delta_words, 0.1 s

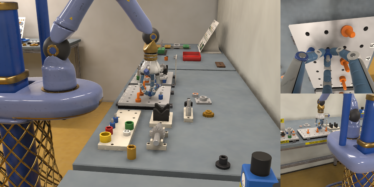R 44 401 1303, 0 100 1, -73 -1 68, 14, tips 0 -13 146, 14 8 145, -13 8 146. Base. Camera 446, 0 30 95, 100 1 0

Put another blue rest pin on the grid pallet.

R down 4 close 14t500511495i487492492m513491492 B500500500
